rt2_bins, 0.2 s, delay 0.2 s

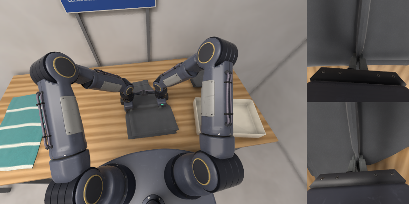R 474 -111 23, 0 0 -100, 100 -1 0, 8. L 477 71 25, 0 -1 -100, -100 0 0, 8. Base. Head -8 58. Camera 43 -10 778, 52 -7 -85, -14 -99 0

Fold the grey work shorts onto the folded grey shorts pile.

0 129 128 143 128 128 128 243 128 128 143 128 128 128 244 128 128 128 128 128
